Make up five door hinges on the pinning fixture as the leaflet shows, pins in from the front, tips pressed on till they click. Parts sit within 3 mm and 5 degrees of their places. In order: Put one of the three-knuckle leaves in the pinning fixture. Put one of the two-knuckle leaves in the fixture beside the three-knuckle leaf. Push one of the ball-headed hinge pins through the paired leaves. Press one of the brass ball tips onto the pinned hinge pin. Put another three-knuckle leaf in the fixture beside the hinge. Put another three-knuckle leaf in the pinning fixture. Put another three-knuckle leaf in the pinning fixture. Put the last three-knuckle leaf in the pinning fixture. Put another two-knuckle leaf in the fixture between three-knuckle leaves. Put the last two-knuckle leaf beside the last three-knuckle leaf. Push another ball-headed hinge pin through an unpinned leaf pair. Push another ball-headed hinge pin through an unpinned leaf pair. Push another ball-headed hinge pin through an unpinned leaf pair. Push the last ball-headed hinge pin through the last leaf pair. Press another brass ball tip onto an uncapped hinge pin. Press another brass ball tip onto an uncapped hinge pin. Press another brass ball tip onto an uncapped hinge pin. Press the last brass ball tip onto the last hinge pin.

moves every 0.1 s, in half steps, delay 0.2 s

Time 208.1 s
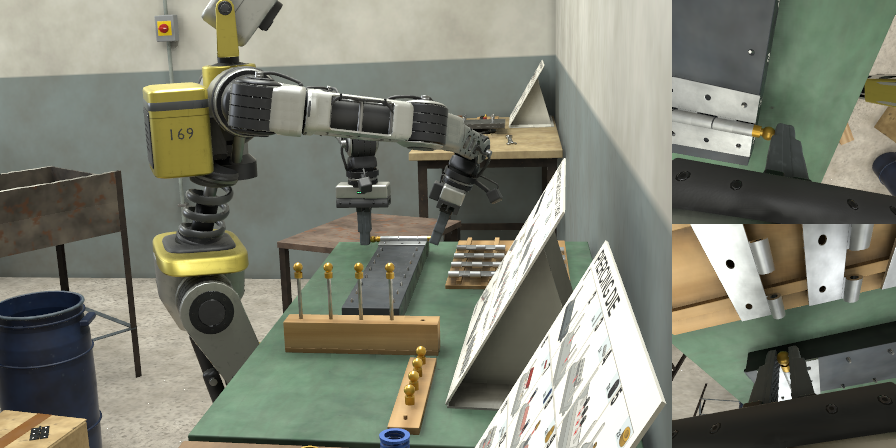C513 R547620728463593508480500402028e537549662 L510620735500600500402500520000e491553804

hold
hold
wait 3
R506480497 L497492500
R511456497 L496480501
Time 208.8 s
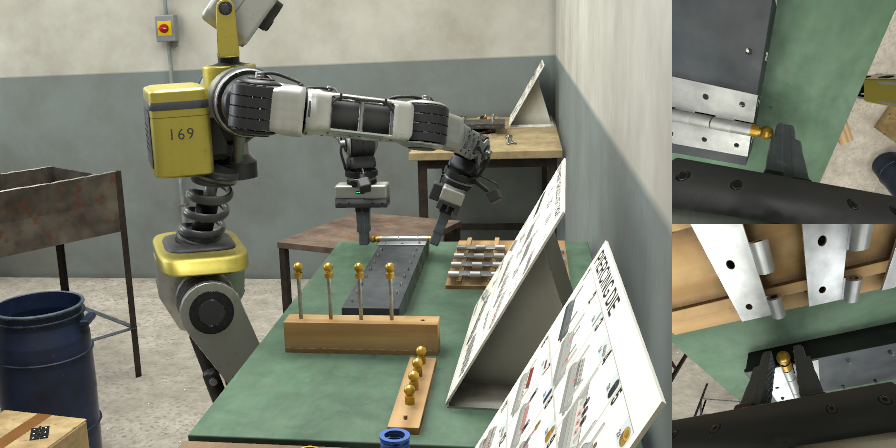C513 R547620728463593508480500402024e537549661 L510621736500600500402500520000e491553804

R507432496 L496470501
R499418493e508452483 L494464500500500500525
R494412492 L494460500
R491414494 L496460501500500500540
